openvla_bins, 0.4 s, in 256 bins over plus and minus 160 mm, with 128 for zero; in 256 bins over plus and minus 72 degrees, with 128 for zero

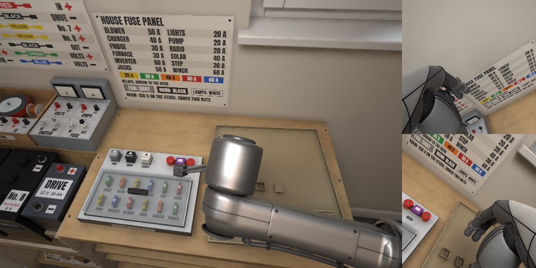R 53 92 580, 3 65 76, 13 -76 64, 62, tips 12 12 134, 26 90 136, 7 91 135, -11 43 71. L -243 -268 359, 3 65 76, -2 76 -65, 104, tips 9 10 133, 25 -112 135, 7 -113 135, -11 -113 131. Base. Camera 711, -3 -65 -76

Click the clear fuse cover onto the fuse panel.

191 129 122 128 128 128 176 127 124 128 128 131 128 127 131 128 128 128 128 129 128 128 128 128 128 255 128 128 128 128 128 128 128 128 128 128 128 128 128 128 128
